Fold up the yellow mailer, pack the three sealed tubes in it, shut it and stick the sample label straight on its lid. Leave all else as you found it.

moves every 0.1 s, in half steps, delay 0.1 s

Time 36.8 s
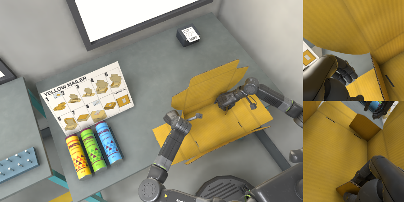C561 R591820405500600499401500484000t518528623i520541622m505539621r488547622l472588609e679781370 L518809384508600496537494407034t515478624i521428625m504429625r488428622l472426609e493761291

L472546557493510508500e530502555
L487554528496506506500e522512529
L498558505
L504556489
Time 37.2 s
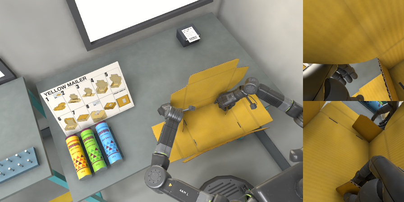C561 R591820405500600499401500484000t517528624i520541622m505539621r488547622l472588609e679781370 L512818394503600491531490405034t515478624i521428625m504429625r488428622l472426609e498763298

L506542489
L505524491
hold
Rt495524492i498485491m500498498
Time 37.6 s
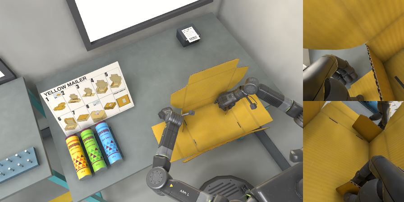C561 R591820405500600499401500484000t517528624i520541622m505539621r488547622l472588609e679781370 L513825393503600492531491405034t515478624i521429625m504429625r488428622l472426609e499765297

hold
hold
R496500502500494500500 L501502482499494498500
R491500504500486500500 L501502464499486498500
R486500504501480502500 L501502449498480501500i500501501
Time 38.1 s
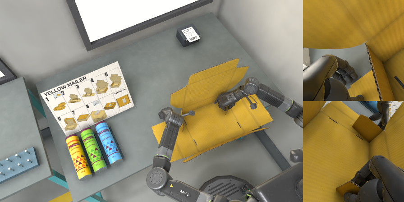C561 R591820405500600499402500483000t517528624i520541622m505539621r488547622l472588609e678780370 L513825392503600492532491406034t515478624i521428625m504429625r488428622l472426609e498766296

R486500502501478502500 L499502445498478501500
R489500501500482500500t494523491i498484490 L500502458498482501500
L500504476
Li500502499
